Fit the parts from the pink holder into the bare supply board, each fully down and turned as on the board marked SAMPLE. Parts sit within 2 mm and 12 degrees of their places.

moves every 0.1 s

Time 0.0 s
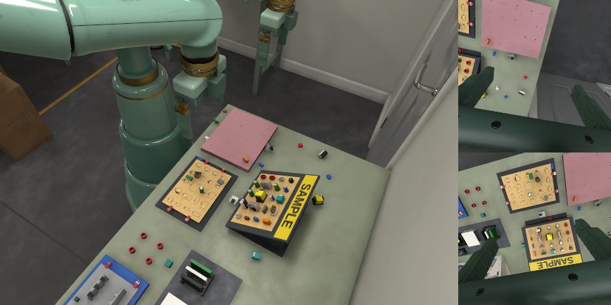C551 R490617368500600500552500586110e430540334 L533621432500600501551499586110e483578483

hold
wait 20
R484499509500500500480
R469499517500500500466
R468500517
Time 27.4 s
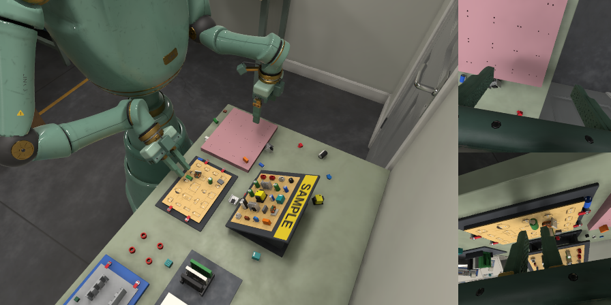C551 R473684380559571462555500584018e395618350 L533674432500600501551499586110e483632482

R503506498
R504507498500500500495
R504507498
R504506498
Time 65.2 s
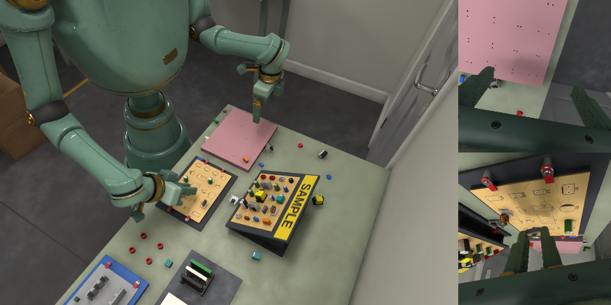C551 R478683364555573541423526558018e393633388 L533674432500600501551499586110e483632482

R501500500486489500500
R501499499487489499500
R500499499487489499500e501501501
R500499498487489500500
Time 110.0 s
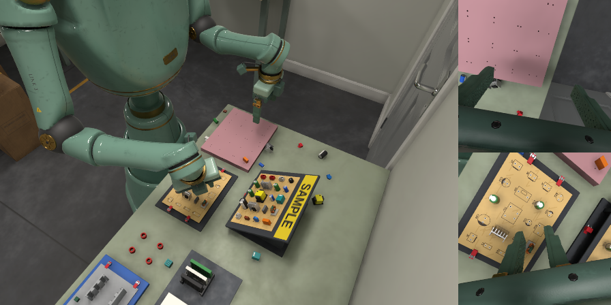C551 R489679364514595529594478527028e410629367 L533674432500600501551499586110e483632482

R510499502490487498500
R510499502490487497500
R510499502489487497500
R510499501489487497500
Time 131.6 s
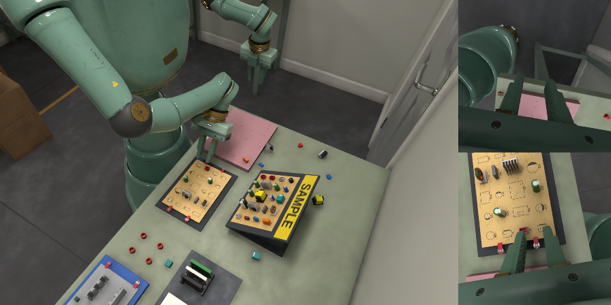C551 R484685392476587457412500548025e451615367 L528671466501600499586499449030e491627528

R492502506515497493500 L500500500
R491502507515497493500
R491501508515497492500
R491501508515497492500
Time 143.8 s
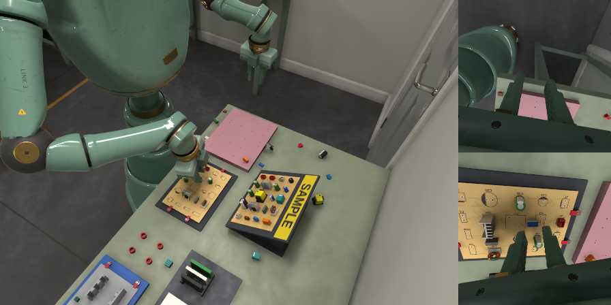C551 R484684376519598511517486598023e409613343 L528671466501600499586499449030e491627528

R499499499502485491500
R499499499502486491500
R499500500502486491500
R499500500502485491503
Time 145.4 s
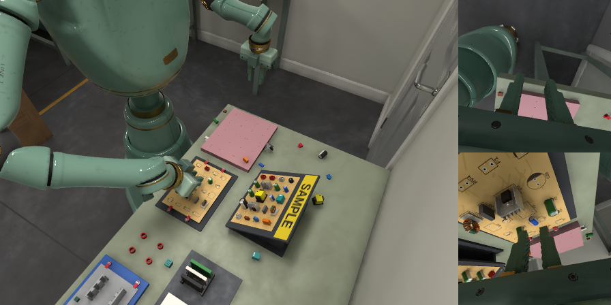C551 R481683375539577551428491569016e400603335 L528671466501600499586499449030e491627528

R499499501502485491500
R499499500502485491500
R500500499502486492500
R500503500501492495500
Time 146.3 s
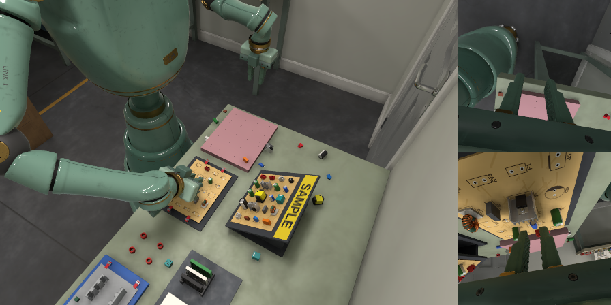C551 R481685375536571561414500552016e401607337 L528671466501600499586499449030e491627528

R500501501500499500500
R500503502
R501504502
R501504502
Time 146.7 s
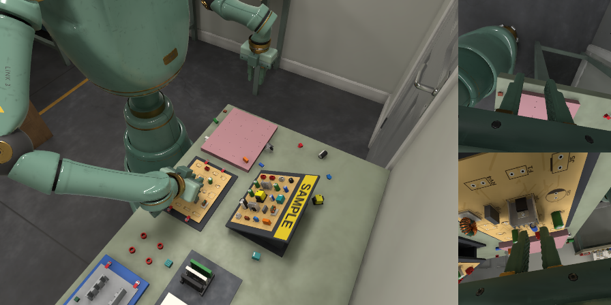C551 R481687375536571561414499551016e402608338 L528671466501600499586499449030e491627528

R501504502
R500504502499500500500
R501504502
R502504503
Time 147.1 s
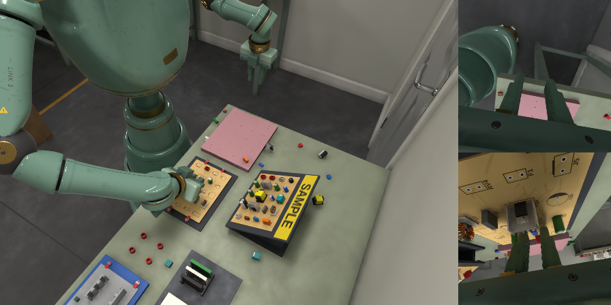C551 R481688376536571561414500551016e402609339 L528671466501600499586499449030e491627528

R502503502
hold
hold
hold
R500499500500500500497
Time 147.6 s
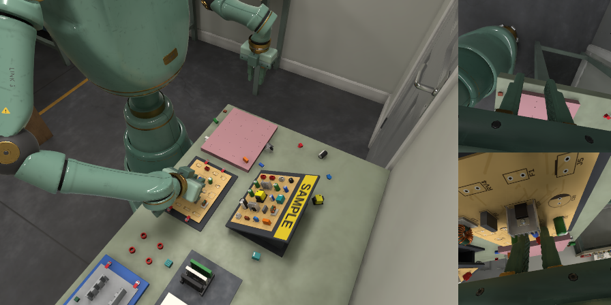C551 R482689377536571561414500551014e403609339 L528671466501600499586499449030e491627528

hold
R500500500500500500497
hold
R500500501500500500497
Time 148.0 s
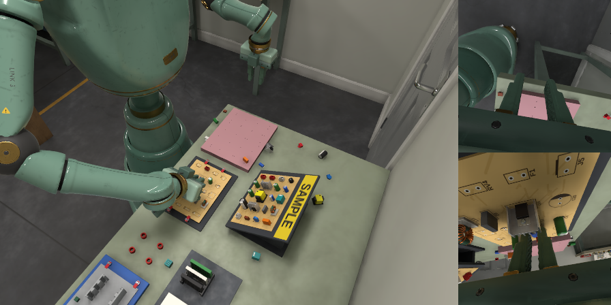C551 R482689377536571561414500551009e403609339 L528671466501600499586499449030e491627528

hold
hold
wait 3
R499486500
R499475500499499500500
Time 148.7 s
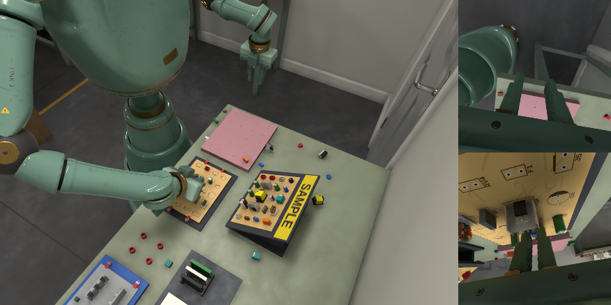C551 R482687377536571561414500551009e402608338 L528671466501600499586499449030e491627528

R500481499494496499500
R501494498489493499500
R501499498486491499500
R501500497486491498500
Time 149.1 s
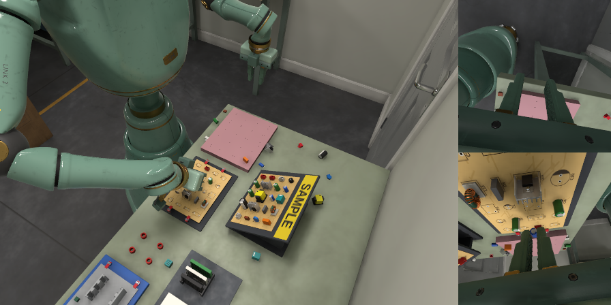C551 R482682376532579553410508542009e403604335 L528671466501600500586499449030e491627528

R501500496486491498500
R500500497485491499500
R502499497485491498500
R502499498486491498500
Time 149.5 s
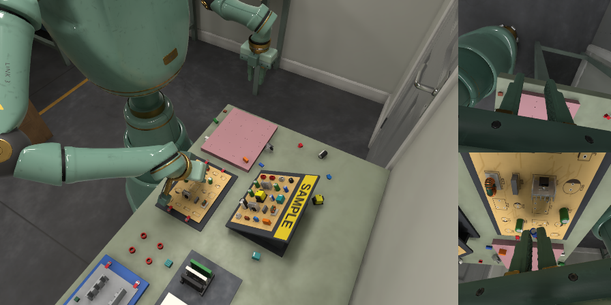C551 R482682374528588538405518527009e405603334 L528671466501600499586499449030e491627528

R502499498486491498500
R501500498485491498500
R501500498485492498500
R501499497486492498500
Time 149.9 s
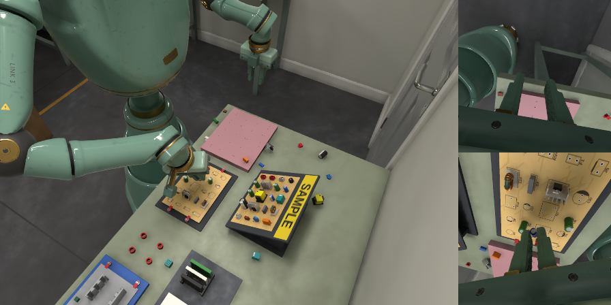C551 R483682373526594522404525509009e408604335 L528671466501600499586499449030e491627528

R501499497486491499500
R501500498486491499500
R501500498485491498500
R501500498485491498500
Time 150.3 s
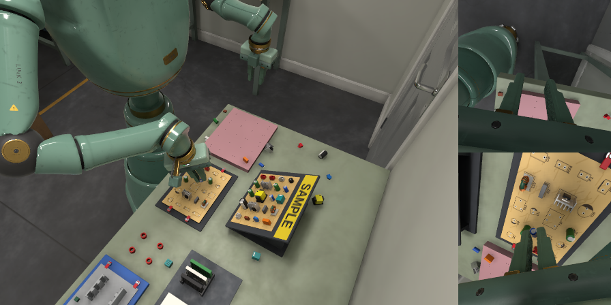C551 R484682372527596505404527490009e410606336 L528671466501600499586499449030e491627528

R501501497486492498500
R501500497486492498500
R500500498485491498500
R501500498485491498500
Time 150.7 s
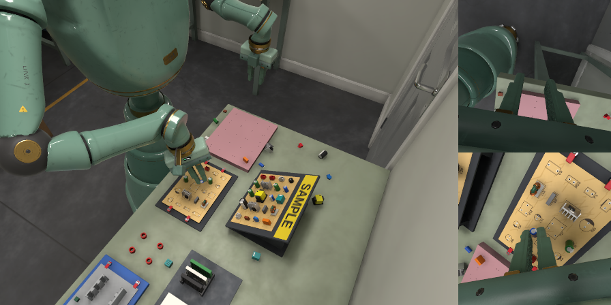C551 R484682371530594487408526472009e412608338 L528671466501600499586499449030e491627528

R501500497486492498500
R501500498486492498500
R500501499485491498500
R500501498485491498500
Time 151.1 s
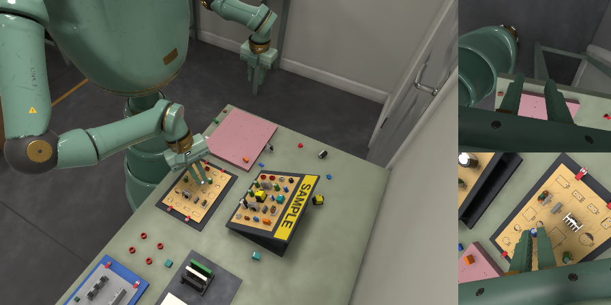C551 R484683369535589471413520455009e413611341 L528671466501600499586499449030e491627528

R500501498486491498500
R501501497486491498500
R501501497485491498500e505504505
R500500498485492498500
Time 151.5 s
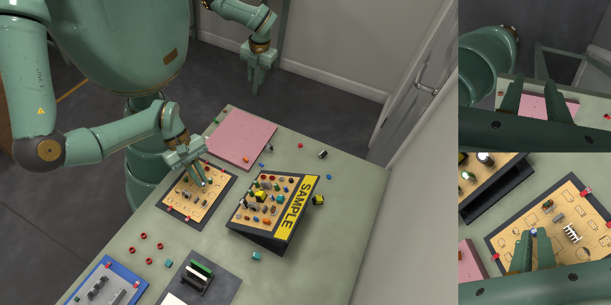C551 R485683368543580458421510440009e415613343 L528671466501600499586499449030e491627528

R501500497486492498500
R500503497487492498500
R500510499492495499500
R499516500497498500500
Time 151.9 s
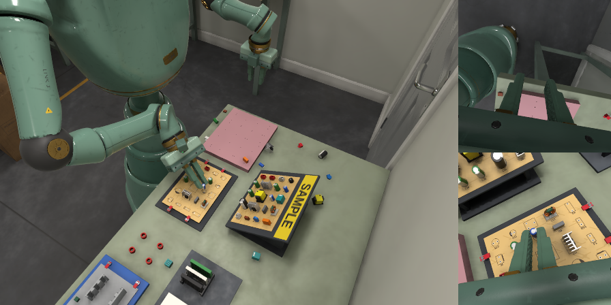C551 R485685367549571449428500431009e416615346 L528671466501600499586499449030e491627528

R499511500
hold
R500500500
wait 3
R500500500
R501500500
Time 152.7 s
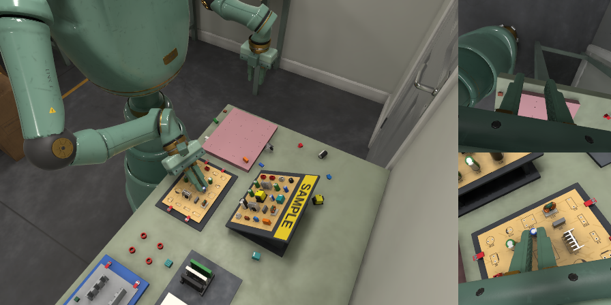C551 R485688367549571449428500430009e416616347 L528671466501600499586499449030e491627528

hold
hold
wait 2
R500501500
hold
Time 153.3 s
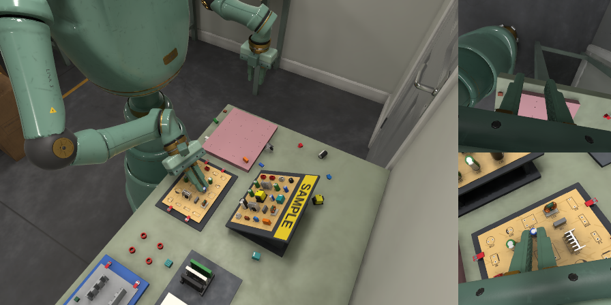C551 R485689367549571449428500430009e417616347 L528671466501600499586499449030e491627528

R500501500
R500501500
R500501500
hold
hold
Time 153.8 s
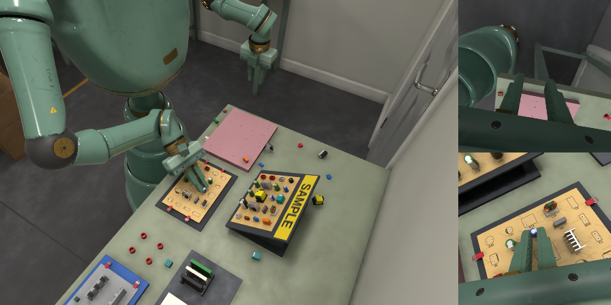C551 R485689367549571449428500430009e417616347 L528671466501600499586499449030e491627528

R500500500
hold
R500501500
R500502500
hold
R500502500
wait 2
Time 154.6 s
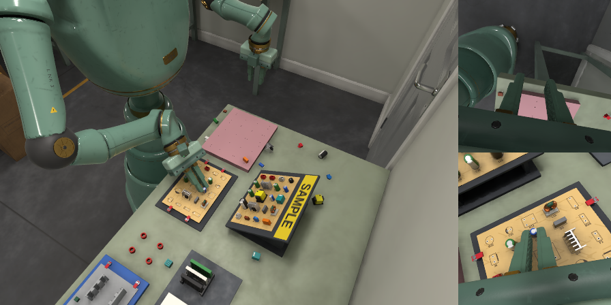C551 R485689367550570449428500430009e417617347 L528671466501600499586499449030e491627528

R500502500500500500506
R500501500
hold
hold
hold
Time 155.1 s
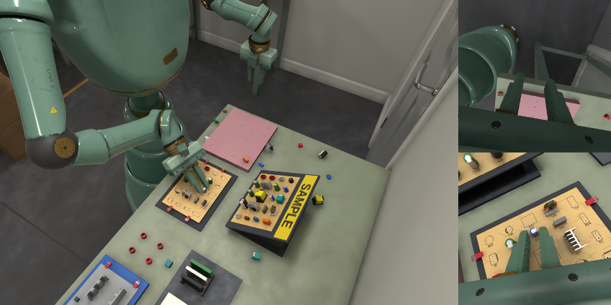C551 R485689367550570449428500430015e417617348 L528671466501600499586499449030e491627528

R499495501
R499489502500500500503
R498482502
R498477502501501500500
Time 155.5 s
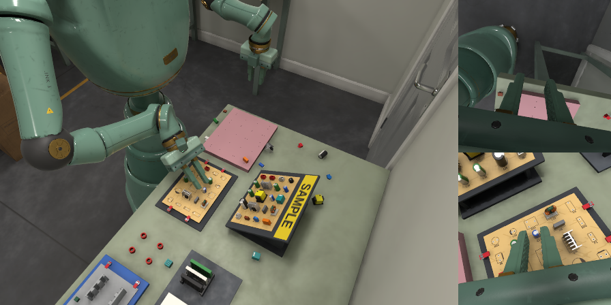C551 R485684368549570449428500430018e415616346 L528671466501600499586499449030e491627528

R501484503503507500500
R503494503505514500500
R504499503506517500500e507510514
R504500503506517500500
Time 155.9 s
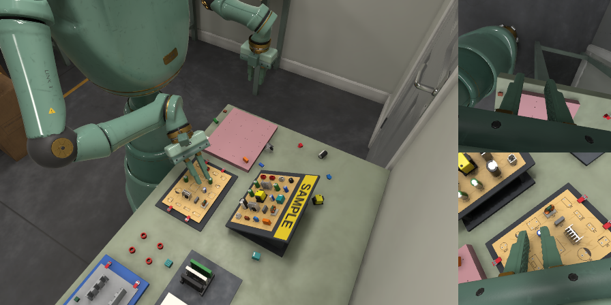C551 R486681369539575446416505446018e416618349 L528671466501600499586499449030e491627528

R505499503506517500500
R504500504506517500504
R504499504506516500500
R503499504506516500500
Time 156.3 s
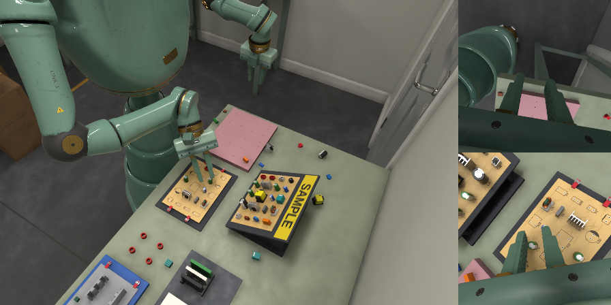C551 R488681371525580445405509470022e418623357 L528671466501600499586499449030e491627528

R503499504506517500497
R503499504506517500500
R504498504506516500500
R505499505506516500500
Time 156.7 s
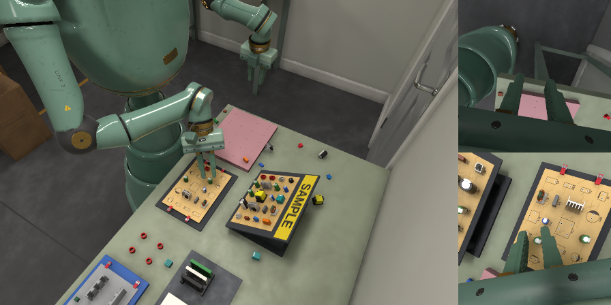C551 R489680373511585448401511496019e421627365 L528671466501600499586499449030e491627528

R505499505506517500500
R504499505506517500500
R504499505506516500500
R504499505506516500500
